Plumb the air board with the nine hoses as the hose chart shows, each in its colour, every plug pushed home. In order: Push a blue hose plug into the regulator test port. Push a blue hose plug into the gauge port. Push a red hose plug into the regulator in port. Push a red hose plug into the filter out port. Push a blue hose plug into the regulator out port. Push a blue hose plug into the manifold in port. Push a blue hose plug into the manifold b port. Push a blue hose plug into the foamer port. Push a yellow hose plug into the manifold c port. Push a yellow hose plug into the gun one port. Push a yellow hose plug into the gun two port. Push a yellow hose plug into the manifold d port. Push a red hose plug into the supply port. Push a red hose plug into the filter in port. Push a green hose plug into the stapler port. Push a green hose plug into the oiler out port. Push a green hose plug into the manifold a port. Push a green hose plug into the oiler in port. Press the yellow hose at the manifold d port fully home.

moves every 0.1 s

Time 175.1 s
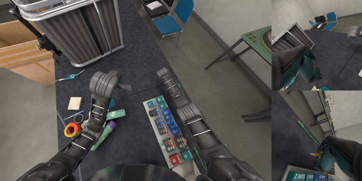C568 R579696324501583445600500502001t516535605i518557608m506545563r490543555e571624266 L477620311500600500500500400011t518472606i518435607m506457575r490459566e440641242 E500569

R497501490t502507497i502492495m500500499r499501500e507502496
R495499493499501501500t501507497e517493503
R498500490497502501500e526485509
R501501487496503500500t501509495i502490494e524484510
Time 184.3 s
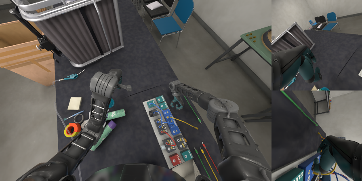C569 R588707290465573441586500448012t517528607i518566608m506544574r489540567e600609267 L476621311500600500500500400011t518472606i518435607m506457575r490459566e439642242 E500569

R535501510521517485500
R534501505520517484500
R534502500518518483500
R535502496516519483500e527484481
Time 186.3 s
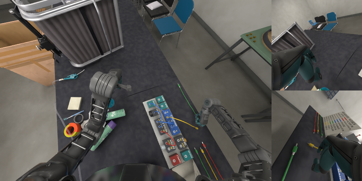C568 R634707264481598500502500400012t517528607i518566608m506544574r489540567e630614214 L479618312500600500501500400011t518472606i518435607m506457575r490459566e442639243 E500569

R508503466500513500500e482520460
R506504467500513498500e474525462
R502507473500512497500e473525471
R500508482499508497500e478519483
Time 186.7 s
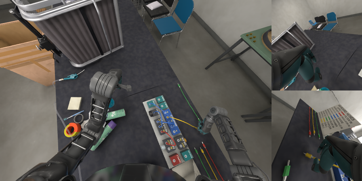C569 R633711249482598503483500401012t517528607i518566608m506544574r489540567e618626198 L476621311500600500500500400011t518472606i518435607m506457575r490459566e439642243 E500569

R500506492499504497500e486512493
R500503498
hold
R500500500500500500500
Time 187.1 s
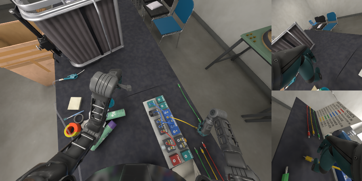C568 R636710248485599503480500402012t517528607i518566608m506544574r489540567e618626197 L479618312500600500501500400011t518472606i518435607m506457575r490459566e442639244 E500569

R500500501
R500503501500501500500
R500509502500502500500
R500514503500504500500
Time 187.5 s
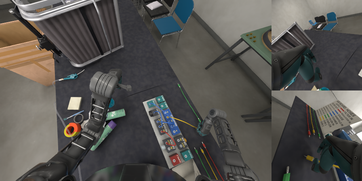C568 R636712249485599503478500402012t517528607i518566608m506544574r489540567e617627198 L479618312500600500501500400011t518472606i518435607m506457575r490459566e442639244 E500569

R500518505500505501500
R501518503500505500500
R502516501
R503513499
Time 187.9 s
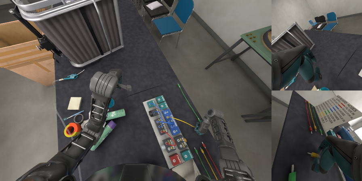C568 R637719250485599504473500404012t517528607i518566608m506544574r489540567e615629203 L479618312500600500501500400011t518472606i518435607m506457575r490459566e442639243 E500569

R502510499
R502506500
hold
hold
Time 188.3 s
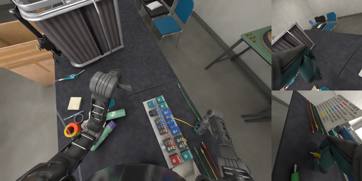C568 R637721250485599504473500404012t517528607i518566608m506544574r489540567e615630205 L479618312500600500501500400011t518472606i518435607m506457575r490459566e442639244 E500569

hold
Rt500501500i500499500
Rt500505500i500495500
R500499501
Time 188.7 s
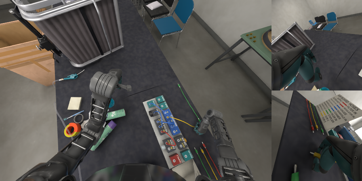C568 R637721250485599504473500404008t517530607i518563608m506544574r489540567e615630205 L479618312500600500501500400011t518472606i518435607m506457575r490459566e442639244 E500569

Ri500495500
Ri500495500
Rt500501500i500495500
Rt500497499i500499499
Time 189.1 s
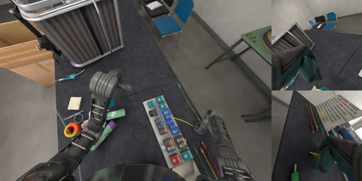C568 R637721250485599504473500404004t517532607i518559608m506544574r489540567e615630205 L479618312500600500501500400011t518472606i518435607m506457575r490459566e442639244 E500569

Rt501505496i501494496m500500498r501500498
Rt502513493i503489493m500500497r501500497
R500497500t502519491i503484490m500500497
R500492500m500500497r500500497
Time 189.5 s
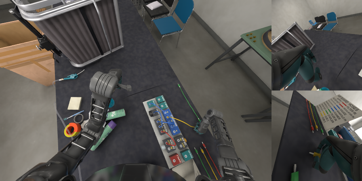C568 R637720250485599504473500404001t517534605i521557607m506544571r490540564e615630205 L479618312500600500501500400011t518472606i518435607m506457575r490459566e442639244 E500569

R500486500i501484491m500500497r500500497
R500483500m500500497
R500482499t503516491m500500497r500500497
R500483499m500500497
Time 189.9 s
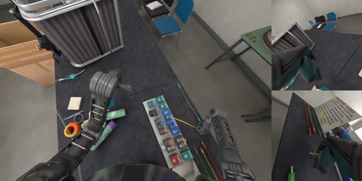C568 R637714250485599504473500404001t516535605i519558607m506544568r490540560e616628201 L479618312500600500501500400011t518472606i518435607m506457575r490459566e442639244 E500569

R500489500i503483490m500500497r500500497
hold
Rm500500497r500501498
hold
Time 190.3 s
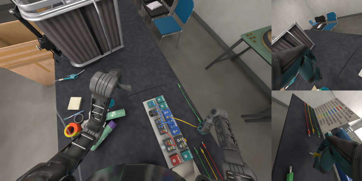C568 R637712250485599504473500404001t516535606i518557607m507544564r490541558e617627200 L479618312500600500501500400011t518472606i518435607m506457575r490459566e442639244 E500569

R500499500
R498496504500498500500m500501499r499501499
R496492510500495501500
R492491517501490503500
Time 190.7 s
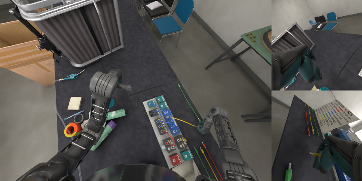C568 R636710253484599503478500403001t516535606i518557607m506545563r489542557e617627201 L479618312500600500501500400011t518472606i518435607m506457575r490459566e442639244 E500569

R489490524501485505500r500501499
R481489531501480506500
R475487537501477507500
R470486539500475508500
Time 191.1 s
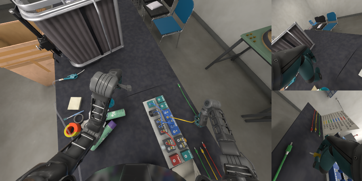C568 R628705265475597499506500400001t516535606i519557607m506545563r490543556e617628209 L479618312500600500501500400011t518472606i518435607m506457575r490459566e442639244 E500569

R468485538499474509500e505494534
R468487536498474509500e510487538
R469488535497475508500e509484541
R468490534497475508500e505484545
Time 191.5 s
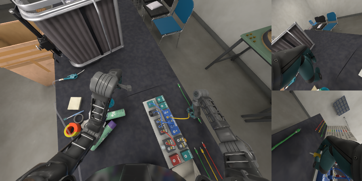C568 R614699279467593484542500409001t516535606i519557607m506545563r490543556e620624224 L479618312500600500501500400011t518472606i518435607m506457575r490459566e442639244 E500569

R467491533496474509500e500484546
R468493529494474509500e495484547
R468494525493474509500e490485547
R467495522492474509500e485485545
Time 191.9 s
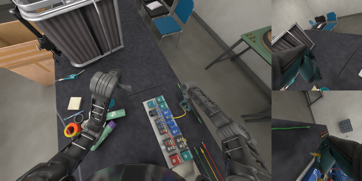C569 R598699289465586464572500430001t516535606i519557607m506545563r490543556e614620242 L476621311500600500500500400011t518472606i518435607m506457575r490459566e439642243 E500569

R466495518490474509500e480486544
R465496515489474508500e476486544
R465497512488474507500e472487542
R466498510487474506500e466489539
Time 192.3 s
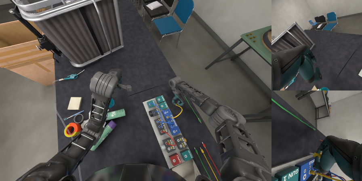C569 R584697294474575439592500461001t516535606i519557607m506545563r490543556e605614259 L476621311500600500500500400011t518472606i518435607m506457575r490459566e439642243 E500569

R466500508487474504500e460491536
R466503505487473503500e456494530
R467506502487473502500e454499524
R468508498488474500500e454503517
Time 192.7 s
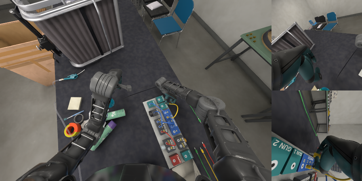C569 R571698295498561420600500498001t516535606i519557607m506545563r490543556e587612272 L476621311500600500500500400011t518472606i518435607m506457575r490459566e439642243 E500569

R470510496490474499500t502516491i504483489e457506511
R476512495493477499500e465505506
R482514495496481500500e474503504
R490513496499488500500e482503501
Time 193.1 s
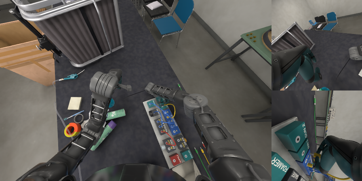C568 R564702292524553419596500528001t516535606i519557607m506545563r490543556e573613275 L477620311500600500500500400011t518472606i518435607m506457575r490459566e440641242 E500569

R495512497500493500500e488505498
R498508498e494504498
hold
hold
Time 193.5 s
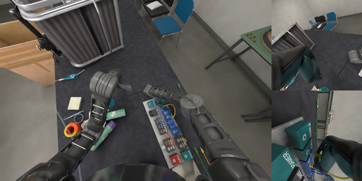C568 R566702294527553420595500532001t516535606i519557607m506545563r490543556e572612276 L479618312500600500501500400011t518472606i518435607m506457575r490459566e442639244 E500569

hold
hold
R501502500
R503505501
R502506500
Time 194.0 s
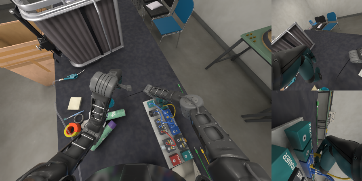C568 R566703294527553420595500532001t516535606i519557607m506545563r490543556e572613276 L479618312500600500501500400011t518472606i518435607m506457575r490459566e442639244 E500569

R501505500
R500504500
R500503501
R497502503
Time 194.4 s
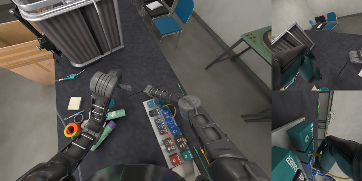C568 R566705294527553420595500532001t516535606i519557607m506545563r490543556e570614275 L479618312500600500501500400011t518472606i518435607m506457575r490459566e442639244 E500569

R494501504
R494501504
R496502502
hold
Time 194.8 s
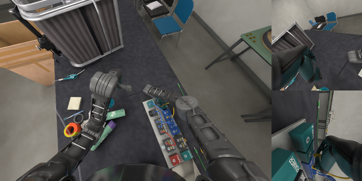C568 R565705295527553419595500532001t515535606i518557608m506545563r490543556e567615275 L479618312500600500501500400011t518472606i518435607m506457575r490459566e442639244 E500569

Rt505518490i504482489
hold
hold
R496502501
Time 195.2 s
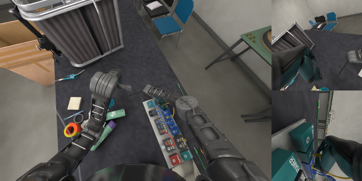C568 R565705295527553420595500532001t514535606i518557608m506545563r490543556e567615275 L479618312500600500501500400011t518472606i518435607m506457575r490459566e442639243 E500569

R495502500
R497502499
R498502499
R499502500
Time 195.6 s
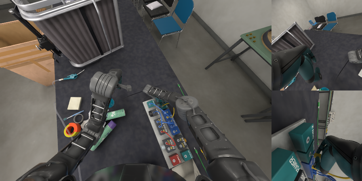C568 R565705295527553420595500532001t514535606i518557608m506545563r490543556e568615275 L479618312500600500501500400011t518472606i518435607m506457575r490459566e442639243 E500569

R499502502
R498502503
R495502503
R494502501
